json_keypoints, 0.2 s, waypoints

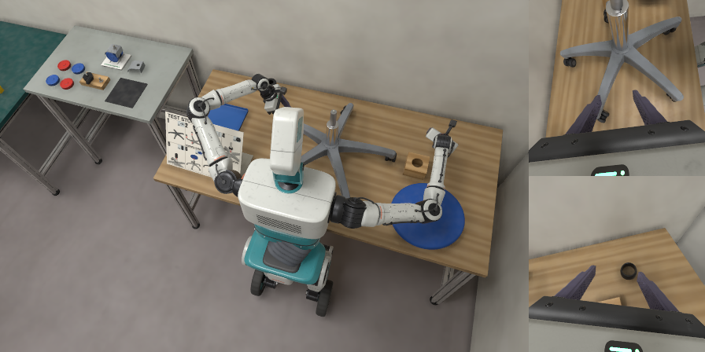R 650 -541 189, 67 -9 -73, -33 -92 -20, 98. L 528 149 269, 9 -42 -90, -99 -11 -5, 74. Base. Camera -594 -252 1806, 44 23 -87, 31 -94 -9
{"right": {"points": [569.1, -530.8, 277.2, 669.5, -486.5, 200.7, 630.2, -595.5, 177.3]}, "left": {"points": [517.0, 200.1, 377.4, 481.3, 144.4, 266.7, 574.8, 154.4, 271.6]}, "base": [0.0, 0.0, 0.000]}

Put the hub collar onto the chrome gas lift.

{"right": {"points": [581.1, -544.1, 267.6, 680.2, -508.7, 185.0, 642.8, -620.5, 176.7]}, "left": {"points": [517.1, 200.2, 377.3, 481.3, 144.4, 266.7, 574.8, 154.4, 271.5]}}
